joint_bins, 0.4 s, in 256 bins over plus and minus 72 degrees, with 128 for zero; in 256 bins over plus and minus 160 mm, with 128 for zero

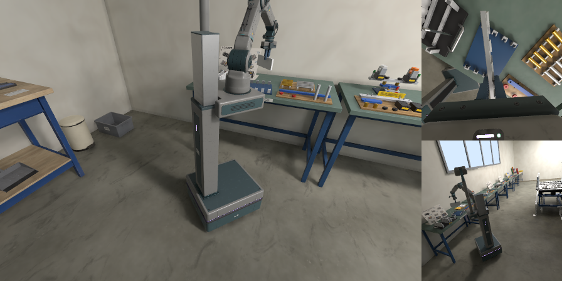R joints -41 39 -9 79 6 62 -52, 547 342 255, 0 0 -100, 99 -13 0, 11. Torso joints 611. Base. Camera -560 -919 569, 36 74 -57, 90 -44 0

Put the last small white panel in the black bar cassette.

126 127 141 130 119 127 86 0 128 128 128 128
